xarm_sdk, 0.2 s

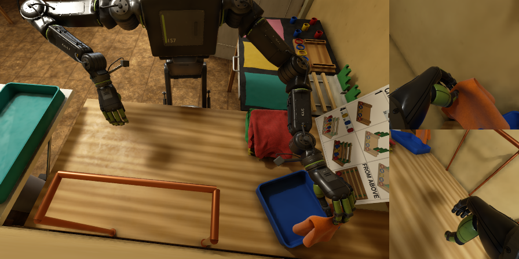R 346 -258 153, 6 11 -99, 96 28 8, 50, tips 15 14 124, 21 79 125, 4 80 125, -13 80 121, -27 82 110. L 768 411 203, 74 18 -65, -63 -16 -76, 4, tips 17 -44 121, 21 -64 126, 4 -62 126, -13 -56 121, -28 -57 110. Base. Camera 825 11 812, -52 3 -86, 5 100 0
right.set_servo_cartesian([345.9, -257.6, 152.9, 175.1, -5.0, 106.9])
right.set_gripper_position(443)
right.move_thumb(14.5, 14.4, 124.4)
right.move_index(21.2, 79.2, 125.4)
right.move_middle(3.8, 79.7, 125.5)
right.move_ring(-12.6, 79.8, 121.4)
right.move_little(-27.4, 82.0, 109.5)
left.set_servo_cartesian([767.9, 411.1, 203.0, -130.4, -0.4, -75.8])
left.set_gripper_position(32)
left.move_thumb(16.6, -44.4, 121.0)
left.move_index(21.1, -64.0, 125.9)
left.move_middle(3.6, -62.1, 126.1)
left.move_ring(-12.8, -55.6, 121.4)
left.move_little(-28.0, -57.4, 109.5)
base.move(0.0, 0.0, 0.0)

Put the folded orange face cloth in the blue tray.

right.set_servo_cartesian([345.7, -257.7, 153.1, 175.1, -5.0, 106.9])
right.move_thumb(14.6, 14.1, 124.4)
right.move_index(21.2, 79.4, 125.4)
right.move_middle(3.9, 79.8, 125.5)
right.move_ring(-12.5, 80.1, 121.5)
right.move_little(-27.4, 82.2, 109.5)
left.set_servo_cartesian([769.8, 411.3, 188.4, -130.2, -0.4, -75.7])
left.set_gripper_position(0)
left.move_thumb(18.4, -63.9, 111.1)
left.move_index(20.2, -44.8, 118.8)
left.move_middle(4.4, -52.1, 121.5)
left.move_ring(-12.7, -55.4, 121.2)
left.move_little(-27.9, -57.8, 109.6)
base.move(-0.2, 0.0, 0.0)
